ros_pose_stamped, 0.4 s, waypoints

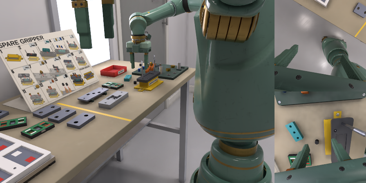R 437 -343 73, 0 1 -100, -99 11 0, 57. L 338 334 323, 0 0 -100, 0 -100 0, 110. Base. Camera 118 826 400, 26 -90 -35, -96 -26 -4
right_pose: {position: {x: 0.4373, y: -0.3426, z: 0.0734}, orientation: {x: -0.666, y: 0.746, z: 0.002, w: 0.002}}
right_gripper: {position: 0.0573}
left_pose: {position: {x: 0.3376, y: 0.3341, z: 0.3228}, orientation: {x: -1.000, y: 0.000, z: 0.000, w: 0.000}}
left_gripper: {position: 0.1100}
base: {forward: 0.0000, left: 0.0000, turn_left: 0.000}

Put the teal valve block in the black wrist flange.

right_pose: {position: {x: 0.5136, y: -0.3828, z: 0.0388}, orientation: {x: -0.737, y: 0.676, z: 0.003, w: 0.000}}
right_gripper: {position: 0.0438}
left_pose: {position: {x: 0.3379, y: 0.3341, z: 0.3229}, orientation: {x: -1.000, y: 0.000, z: 0.000, w: 0.000}}
base: {forward: 0.0000, left: 0.0001, turn_left: 0.000}
